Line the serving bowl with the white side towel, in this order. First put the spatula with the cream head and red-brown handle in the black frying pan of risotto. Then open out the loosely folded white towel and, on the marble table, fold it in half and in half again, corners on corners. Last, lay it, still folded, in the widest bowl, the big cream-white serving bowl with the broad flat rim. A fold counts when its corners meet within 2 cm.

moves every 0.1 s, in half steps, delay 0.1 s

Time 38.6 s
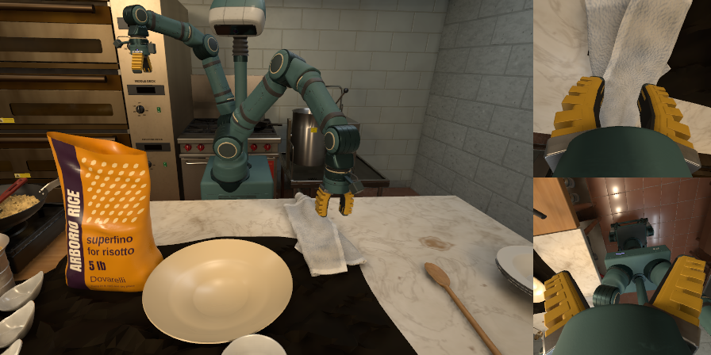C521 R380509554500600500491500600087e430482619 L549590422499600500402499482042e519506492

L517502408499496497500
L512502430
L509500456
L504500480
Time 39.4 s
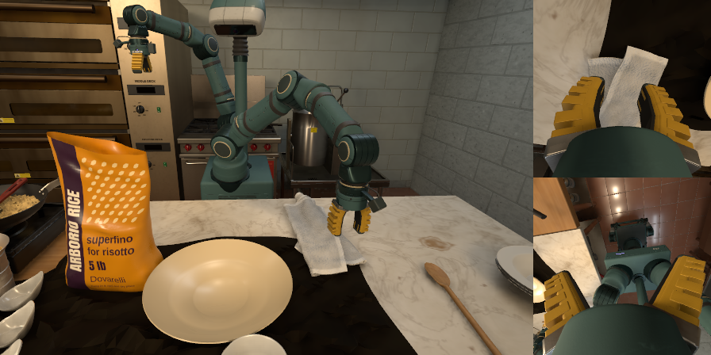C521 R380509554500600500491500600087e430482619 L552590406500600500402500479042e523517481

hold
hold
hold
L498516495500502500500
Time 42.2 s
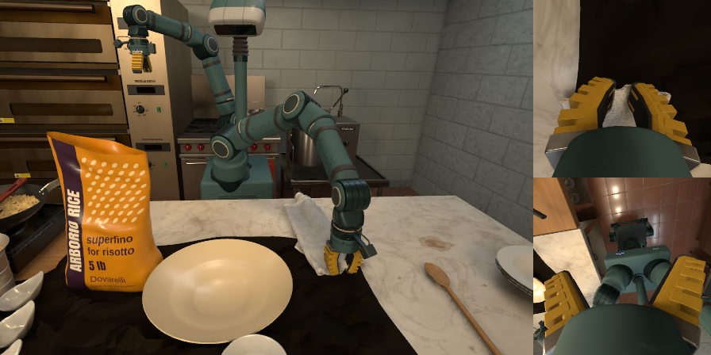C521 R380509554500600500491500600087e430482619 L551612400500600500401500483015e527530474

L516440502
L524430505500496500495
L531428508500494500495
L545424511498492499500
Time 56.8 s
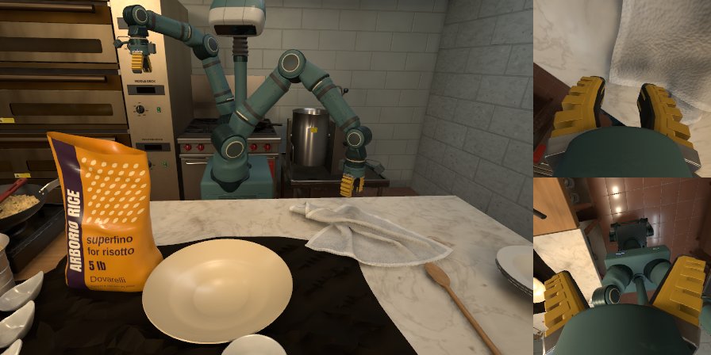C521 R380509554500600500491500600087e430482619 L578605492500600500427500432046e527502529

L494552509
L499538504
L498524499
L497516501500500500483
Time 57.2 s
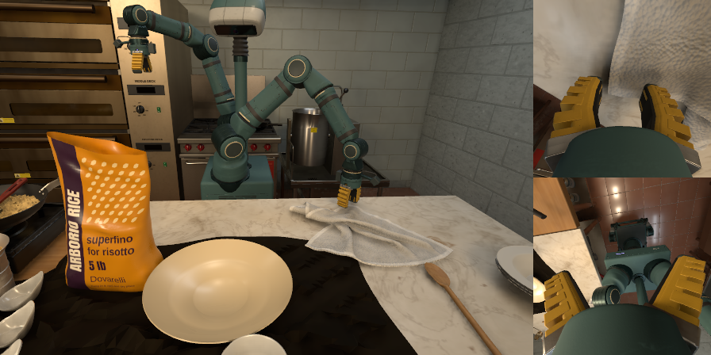C521 R380509554500600500491500600087e430482619 L577616493500600500427500432046e531506528

L497508501
L499504502500500500469
L499504502
L499506502502500501491
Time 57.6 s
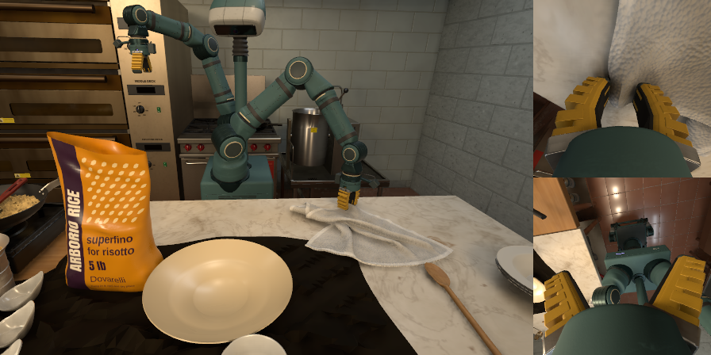C521 R380509554500600500491500600087e430482619 L577617493500600500427500432017e531506528

L497504503502500501491
L499504504500500500494
L499504504
L499504502
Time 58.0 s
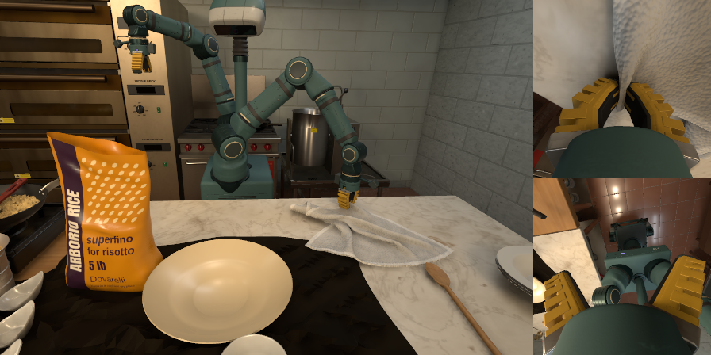C521 R380509554500600500491500600087e430482619 L577617494499600500427499432006e531506528

hold
hold
L500504500501500498490
L500502500
L502494501
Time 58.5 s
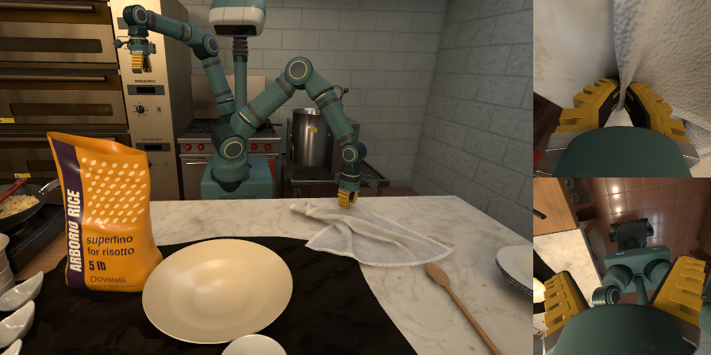C521 R380509554500600500491500600087e430482619 L577617494500600500427500432003e531506528

L506482500502502501500
L513460501502504501500
L520442504500506500500
L531434508500510500500
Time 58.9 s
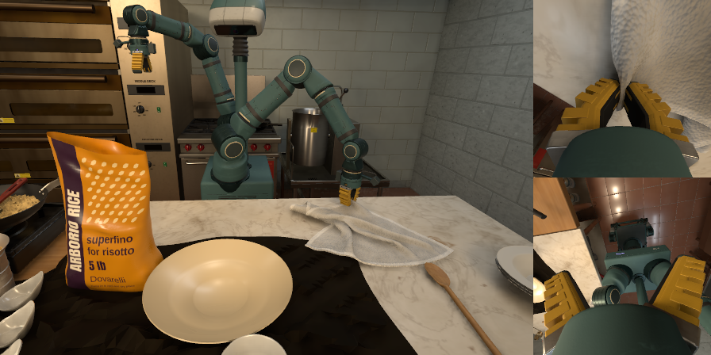C521 R380509554500600500491500600087e430482619 L579611494500600501425500433003e528503530

L543434510500514500500
L553438512500520500500
L563444514499526502500
L573458518499528502500
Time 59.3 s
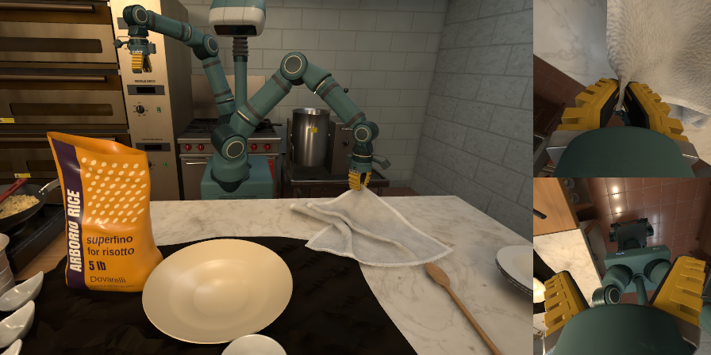C521 R380509554500600500491500600087e430482619 L591595497500600500416500446003e529504535

L576480519500530500500
L580504521500530500500
L582522521500530500500
L578538520501528498500
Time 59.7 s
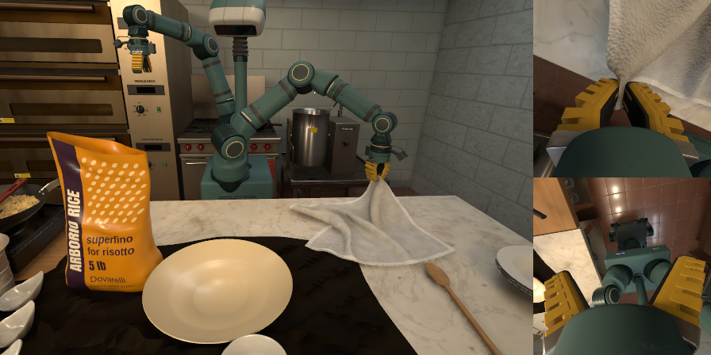C521 R380509554500600500491500600087e430482619 L606594501499600500407499463002e539516539

L573548518501522498500
L563556514501518498500
L557560514501514498500
L543556510501510498500
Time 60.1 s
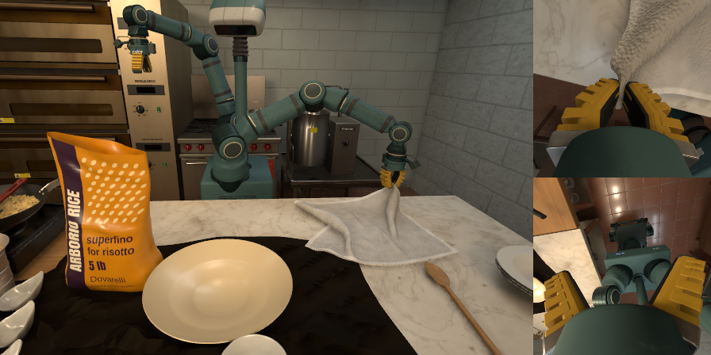C521 R380509554500600500491500600087e430482619 L621604505499600500402499479002e549533537

L528546506499506497500
L516532502
L508520501501500498540
L504510501500500500500
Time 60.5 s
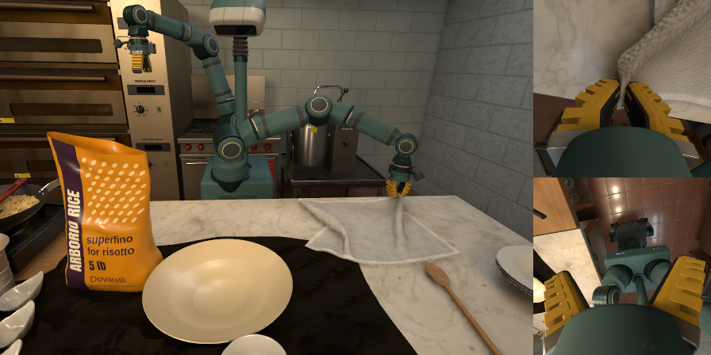C521 R380509554500600500491500600087e430482619 L627613506500600500402500483002e552541536

hold
hold
hold
hold
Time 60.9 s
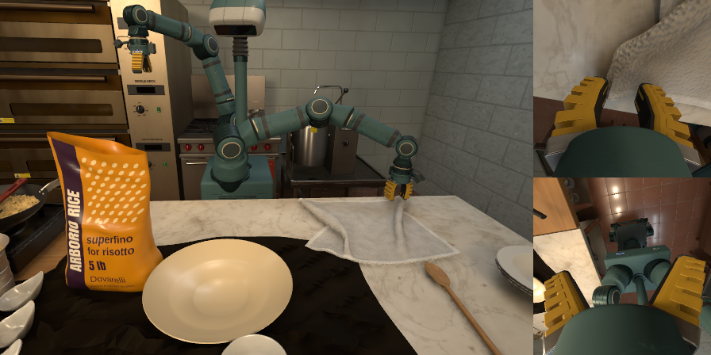C521 R380509554500600500491500600087e430482619 L627614506500600500402500483042e552541536

hold
hold
L504494501
L507486503
L511468504
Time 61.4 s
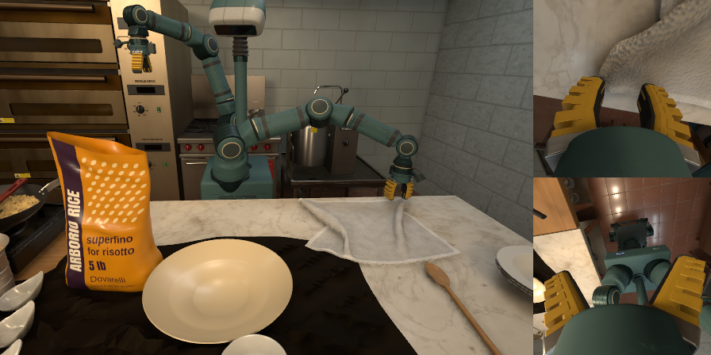C521 R380509554500600500491500600087e430482619 L628613507500600500402500483042e552541536

L511450504
L494440500
L472440495
L443452491
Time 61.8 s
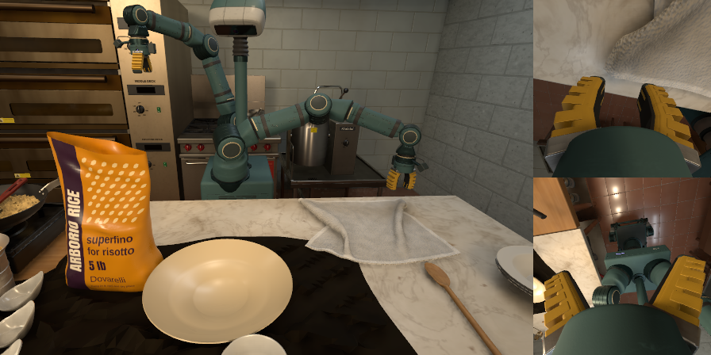C521 R380509554500600500491500600087e430482619 L625599506500600500402500483042e549534537

L420468486e453410520
L408478483500500500500e447410516
L404482482e446422513
L402482481
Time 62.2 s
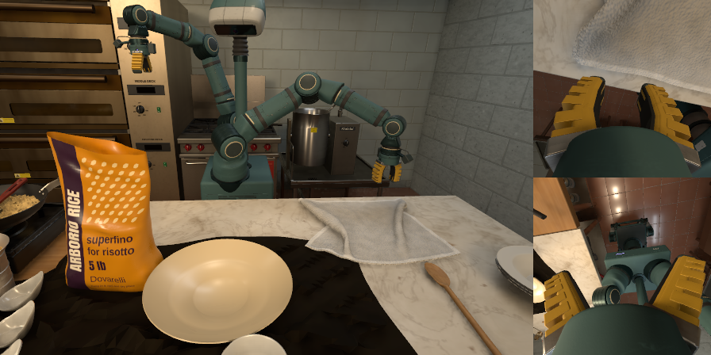C521 R380509554500600500491500600087e430482619 L604594502501600500402501483042e538515540

L402482481
L404484482
L401486478
L400488480
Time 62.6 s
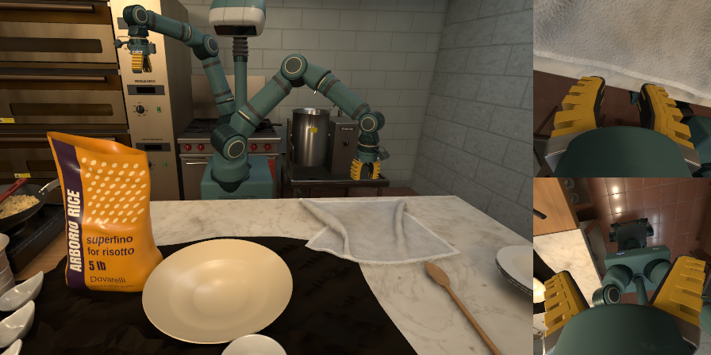C521 R380509554500600500491500600087e430483619 L583591498501600500402501483042e525501540

L400492482
L402496481
L400500480
L400500482
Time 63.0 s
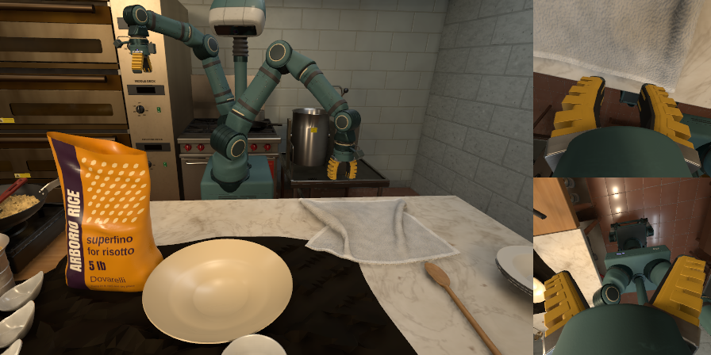C521 R380509554500600500491500600087e430483619 L561590494501600500402501483042e511491537

L401500483
L406500483
L416500484
L436500488
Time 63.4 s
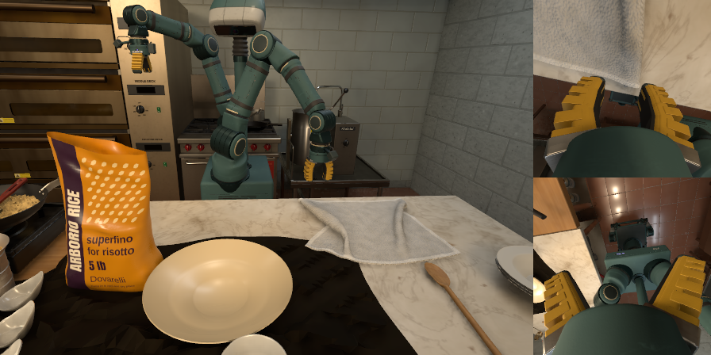C521 R380509554500600500491500600087e430483619 L543590491501600500402501483042e498484533

L459500490
L483500495
hold
hold
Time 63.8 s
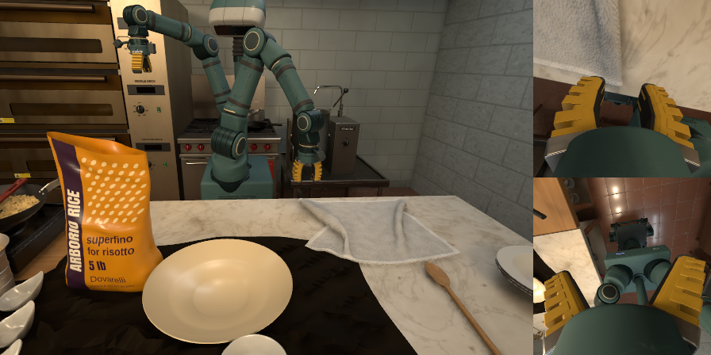C521 R380509554500600500491500600087e430483619 L537591489500600500402500483042e494483533

hold
L501502487500504500500
L505504472500510500500
L509508450500520500500
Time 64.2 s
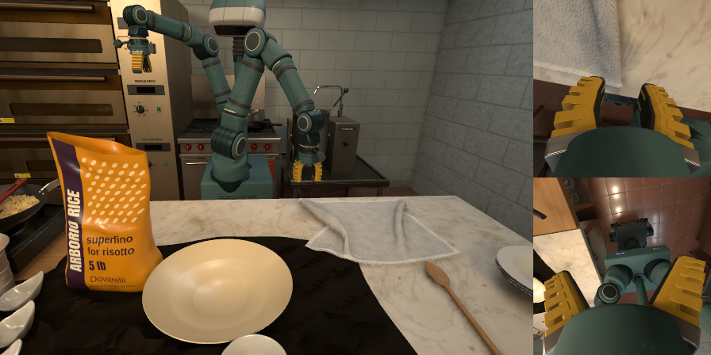C521 R380509554500600500491500600087e430483619 L538591485500600500401500488042e496484531

L511512433500528500500
L511514423500530500500
L511516416500532500500
L512516414500534500500
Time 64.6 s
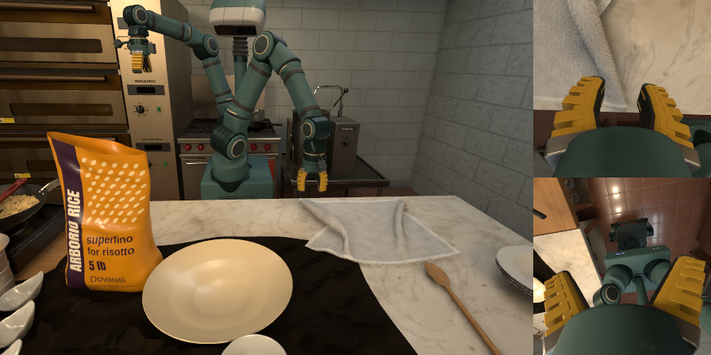C521 R380509554500600500491500600087e430483619 L541595468500600501401499512042e506488522

L513516413498534499500
L513516417498532499500
L514514415498534499500
L512514421501532498500
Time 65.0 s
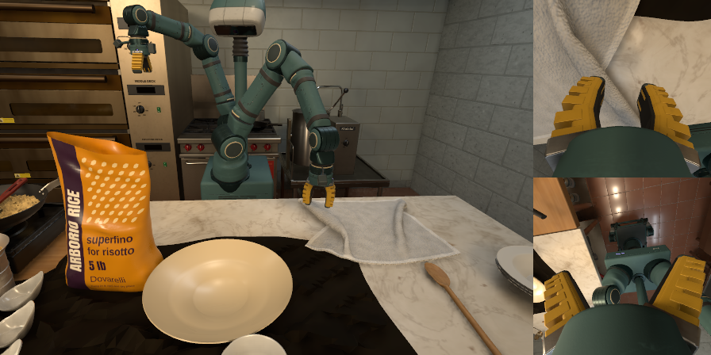C521 R380509554500600500491500600087e430483619 L544598449500600500407500537042e517496512

L511514427501530498500
L508510445498522499500
L505506465498514499500
L501502486
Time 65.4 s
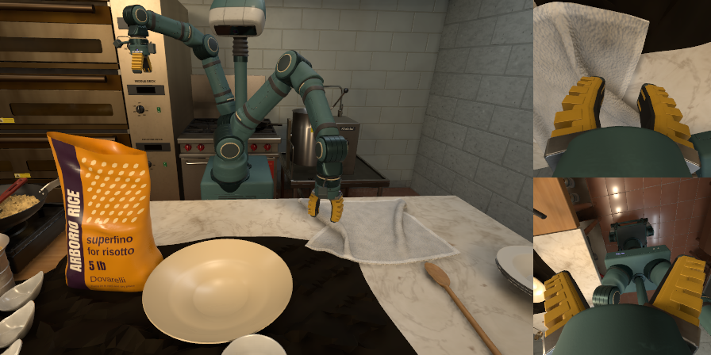C521 R380509554500600500491500600087e430483619 L546600439500600500413500550042e524504505

L500500496
hold
hold
L499516502500504500500
L496536505500508500500
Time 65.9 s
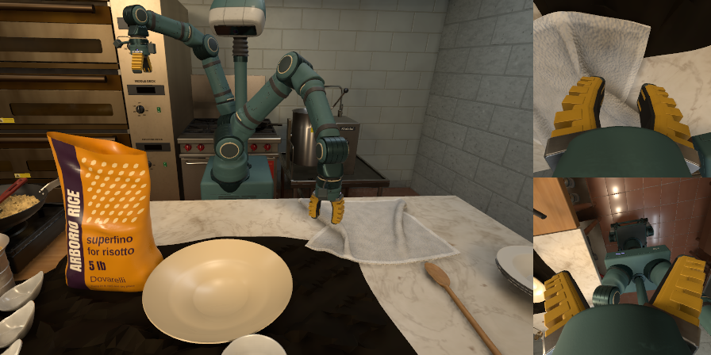C521 R380509554500600500491500600087e430483619 L546601439500600500414500551042e524504505

L495552507500510500500
L495560507499510502500
L496552505499508502500
L497538501
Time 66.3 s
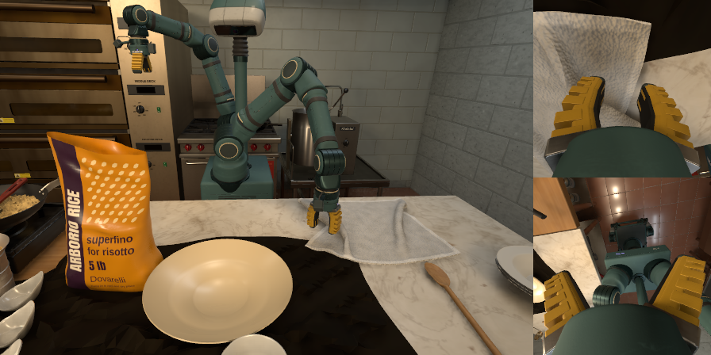C521 R380509554500600500491500600087e430483619 L545612440499600500418499557042e529510503

L500522500
L499516502499500497487
L499508502
L501504503500500500490
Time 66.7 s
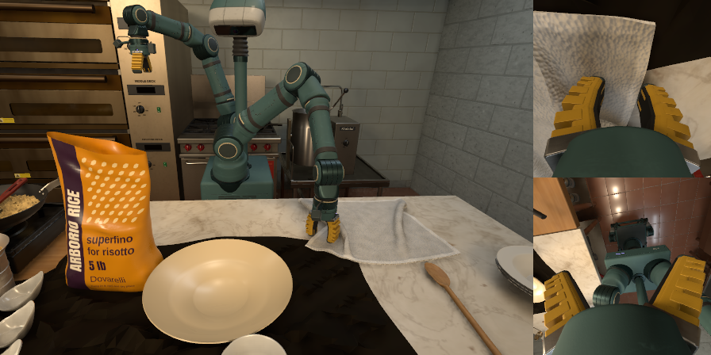C521 R380509554500600500491500600087e430483619 L545616440501600499418501558042e530511501

L503504503501500503490
L503506503502500501490
L500506504502500501490
L500506504502498501490
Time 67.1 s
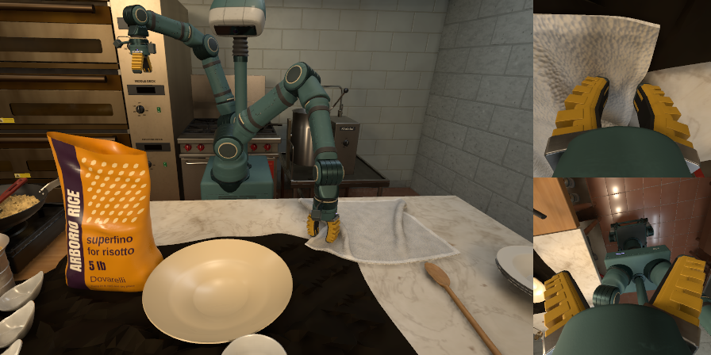C521 R380509554500600500491500600087e430483619 L545617440501600499418501558033e530511502

L501506503502498501490
L501506503501500503490
L499506502501500503490
L499506502502500501490
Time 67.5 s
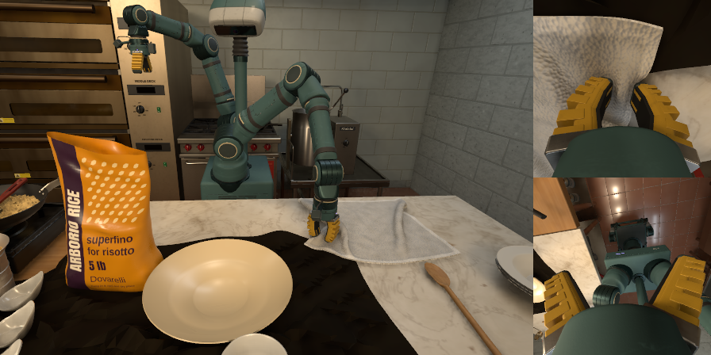C521 R380509554500600500491500600087e430483619 L545617440500600499418501558025e530511502

L499506502502500501490
L499504502502500501490
L495496502502498501492
L490482503502494501491
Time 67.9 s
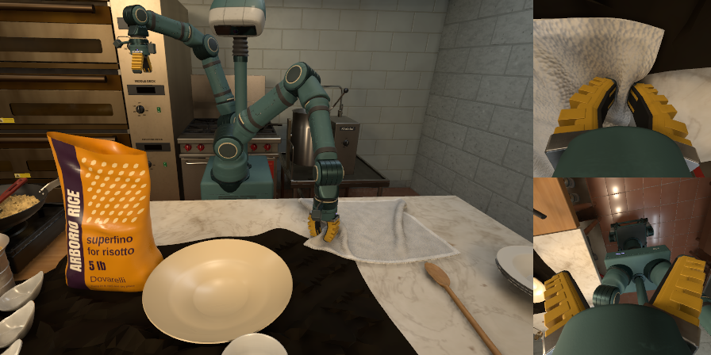C521 R380509554500600500491500600087e430483619 L545616441501600499418501557010e530511502

L484462502501488503495
L478446502500484500495
L470440501500480500495
L463440501500474500500
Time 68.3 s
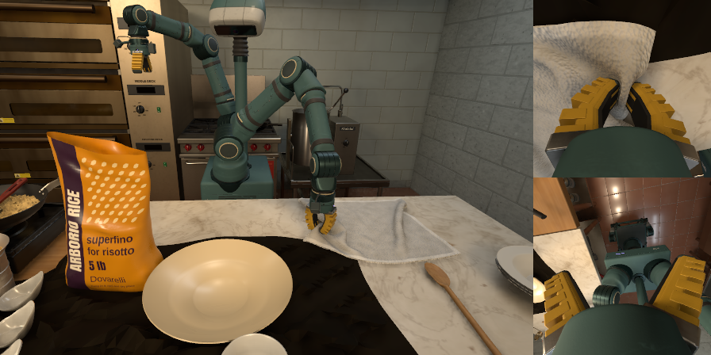C521 R380509554500600500491500600087e430483619 L540606441501600499412501547010e522503504

L463444503501470503500
L461448502501468503500
L461450502500466500500
L463454501500466500500
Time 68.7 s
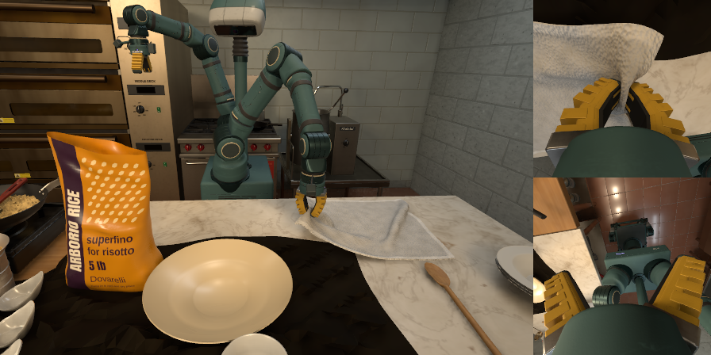C521 R380509554500600500491500600087e430483619 L532595441500600500404500527005e509493505

L468460498501468503500
L473466498501472503500
L479474498500478500500
L485486500500486500500
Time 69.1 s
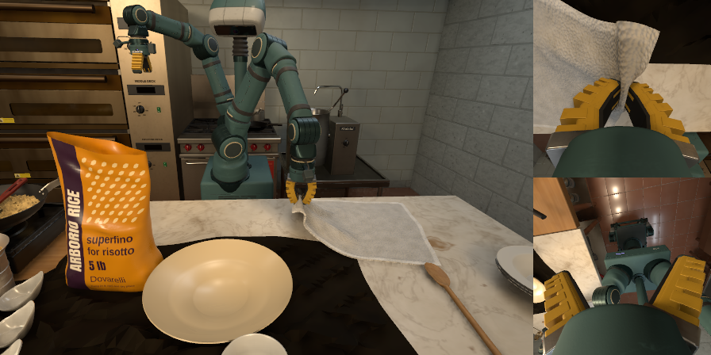C521 R380509554500600500491500600087e430483619 L526586441500600500400500505005e500488505

L492494499
hold
hold
hold
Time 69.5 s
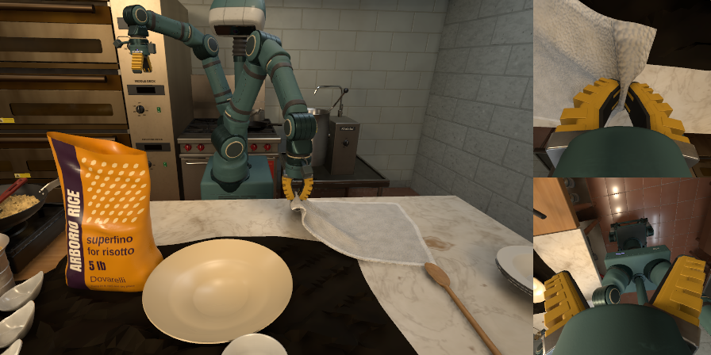C521 R380509554500600500491500600087e430483619 L524585441500600500400500500005e498488505

hold
hold
hold
hold
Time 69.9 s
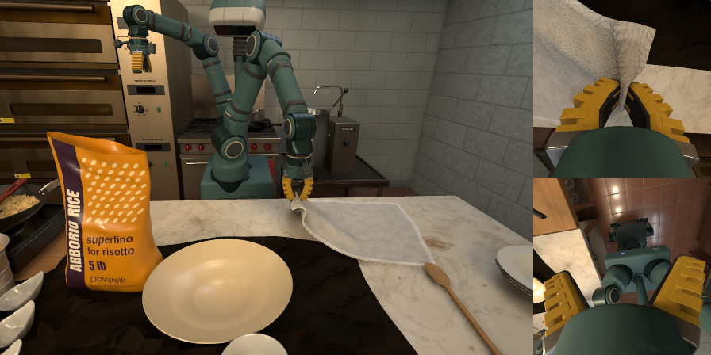C521 R380509554500600500491500600087e430483619 L524585441500600500400500501005e498488505

hold
hold
hold
hold
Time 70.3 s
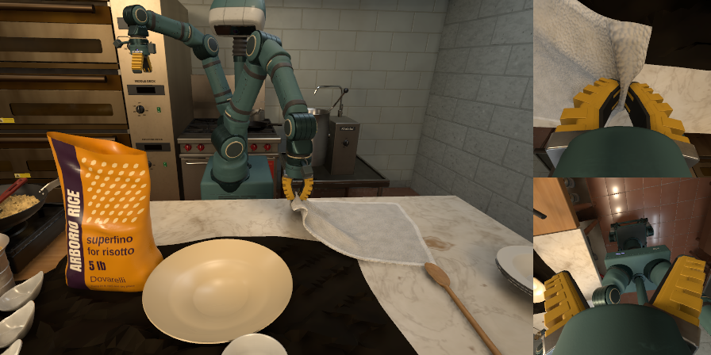C521 R380509554500600500491500600087e430483619 L524585441500600500400500501005e498488505

hold
hold
hold
hold
